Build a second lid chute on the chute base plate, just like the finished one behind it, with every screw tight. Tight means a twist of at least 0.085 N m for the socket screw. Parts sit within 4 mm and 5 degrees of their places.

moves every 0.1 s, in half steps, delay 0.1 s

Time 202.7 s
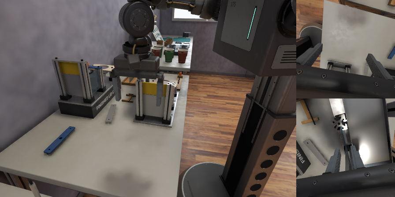C528 R494590448500600500597500476026e498492500 L492563362500600500403500524110e526469317

R482492584e517484575
R478500602e522492585
R475502610
R475504610
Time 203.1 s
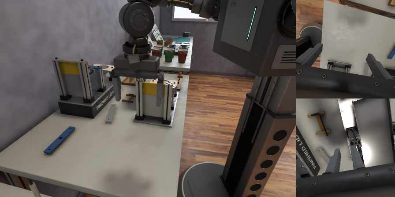C528 R490588465500600500597499476026e502488514 L492563362500600500403500524110e526469317

R475506610
R478508609502500501500
R476510608e536504570
R475510610
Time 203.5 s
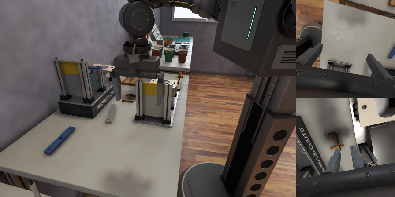C528 R485589488500600500597500476026e509489533 L492563362500600500403500524110e526469317

R475510610e539520565
R477510611e542522565
R475512610
R475510610e535520546
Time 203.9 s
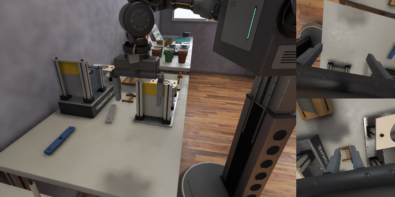C528 R480592511500600500597500476026e517492547 L492563362500600500403500524110e526469317

R475510610e534522543
R476510608
R476512608
R477510604
